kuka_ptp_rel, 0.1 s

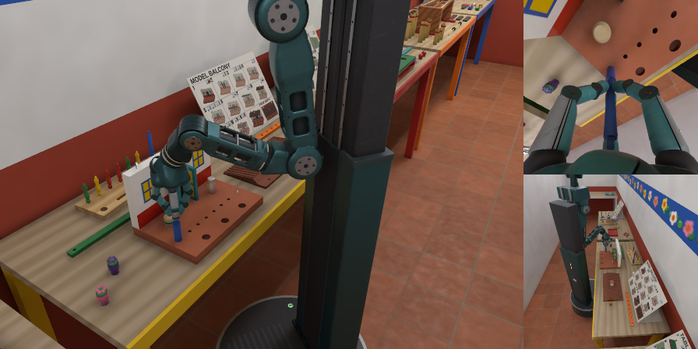R joints 10 -17 133 -16 -80 -157, 319 -74 122, 0 0 -100, -81 58 0, 8, tips 0 -12 152, 11 6 152, -11 6 153. Torso joints 730. Base. Camera 424 821 774, -30 -79 -53, -94 35 0

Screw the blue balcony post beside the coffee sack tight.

PTP_REL {A1 -1.65, A2 0.83, A3 -0.66, A4 -3.99, A5 -2.93, A6 6.20}
GRIP(0.0)
